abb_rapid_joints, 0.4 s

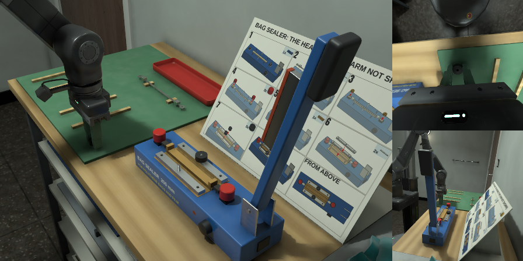R joints -102 41 103 0 36 8, 33 421 26, 0 0 -100, -100 -6 0, 23. Torso joints 472. Base. Camera 816 198 571, -70 45 -55, 53 85 1
MoveAbsJ [-102.3,40.9,103.1,0.5,35.8,8.2], vmax, fine, tool0;
g_MoveTo 23.2;
Set_torso [472.1];
Set_base [0.0,0.0,0.0];

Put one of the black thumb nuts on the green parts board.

MoveAbsJ [-102.3,41.4,103.2,0.5,35.2,8.2], vmax, fine, tool0;
g_MoveTo 0.2;
